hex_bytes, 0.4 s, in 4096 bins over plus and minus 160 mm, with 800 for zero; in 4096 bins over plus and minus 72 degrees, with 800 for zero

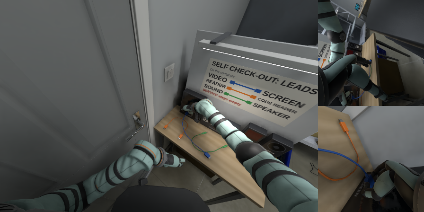R 202 600 525, 22 94 28, -79 0 62, 9, tips 16 23 91, 15 52 92, 5 38 53. L 50 519 168, 2 95 31, -100 0 7, 81, tips 13 10 103, 18 -89 104, 3 -90 105. Base. Camera 655, 0 71 71, 100 0 0

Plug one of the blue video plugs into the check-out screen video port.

7CA7F7816800800800FFF7FA8467D28117C17CA8008008008058057FC800800800000800800800800800800800800800800800800
